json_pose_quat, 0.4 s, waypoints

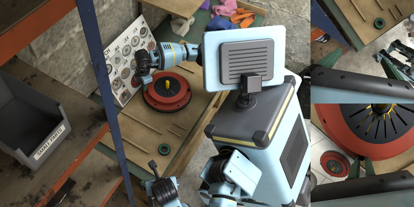R 639 -11 71, 0 0 -100, -87 49 0, 15. L 289 398 154, 33 -35 -88, -72 -70 0, 110. Base. Camera 89 724 1237, 31 -48 -82, -84 -55 0
{"right": {"position": [0.639, -0.011, 0.071], "rotation": [0.001, 0.507, -0.862, -0.001], "gripper": 0.015}, "left": {"position": [0.289, 0.398, 0.154], "rotation": [0.098, 0.892, -0.378, 0.227], "gripper": 0.110}, "base": [0.000, 0.000, 0.000]}

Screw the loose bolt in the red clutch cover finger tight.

{"right": {"position": [0.639, -0.012, 0.071], "rotation": [0.001, 0.449, -0.894, -0.001], "gripper": 0.000}}
